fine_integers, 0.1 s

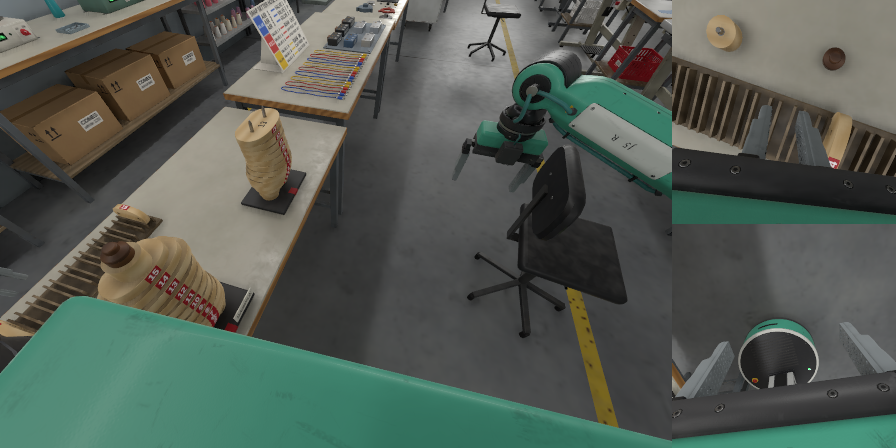R 611 -208 1054, 0 0 -100, -9 -100 0, 110. L 203 755 920, 21 -29 -93, -98 -8 -19, 26. Base. Camera 125 18 1452, 59 13 -80, 22 -98 0
61060,-20847,105426,-31346,1339,41,11000,20335,75523,92018,21928,-20785,5486,2566,0,0,0

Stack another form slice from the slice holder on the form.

61052,-20862,105424,-31339,1337,46,11000,16785,79774,90375,20539,-20630,4810,2566,-1,-16,0
